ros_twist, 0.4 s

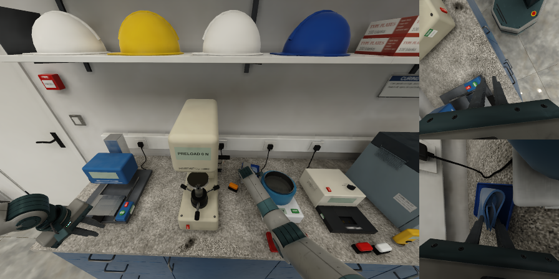R 858 -229 895, 71 -18 -68, -66 17 -73, 32. L 390 463 1041, 24 -10 -96, -89 36 -26, 19. Camera 144 5 1658, 83 2 -56, 3 -100 0

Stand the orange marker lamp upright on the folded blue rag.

right_twist: {linear: {x: -0.015, y: 0.005, z: 0.010}, angular: {x: 0.00, y: 0.00, z: 0.00}}
right_gripper: {position: 0.032}
left_twist: {linear: {x: 0.000, y: 0.000, z: 0.000}, angular: {x: 0.00, y: 0.00, z: 0.00}}
left_gripper: {position: 0.019}
